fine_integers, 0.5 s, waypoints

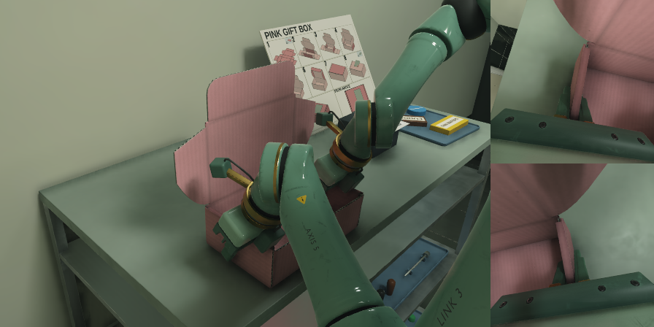R 471 -55 847, 49 0 -87, 0 -100 0, 9. L 459 170 847, 50 0 -87, 0 -100 0, 9. Base. Camera 42 552 1290, 64 -62 -45, -70 -72 1
47131,-5550,84691,-30388,35,-7940,902,45852,16998,84666,30323,-39,8103,905,0,0,0

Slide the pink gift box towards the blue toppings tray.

47105,-5878,84696,-30341,-58,-8058,0,45852,16998,84666,30385,-87,8064,0,-3,-10354,-2
